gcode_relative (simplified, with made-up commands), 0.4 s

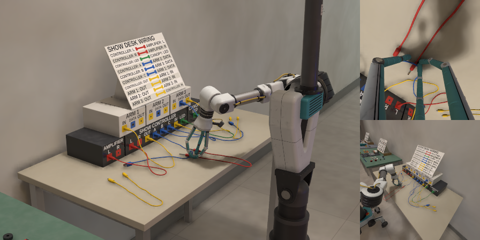R 553 -212 13, 24 5 -97, -32 95 -3, 18, tips 0 -35 199, 4 2 200, -7 3 200. Base. Camera -568 1484 940, 54 -76 -35, -81 -58 1

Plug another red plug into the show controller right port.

G91 G1 X0.0 Y0.0 Z0.0 A0.0 B0.0 C0.0 S0.0
M100 (thumb) 0.0 15.5 1.7
M100 (index) -1.2 -1.0 -5.0
M100 (middle) 2.8 -2.1 -1.7
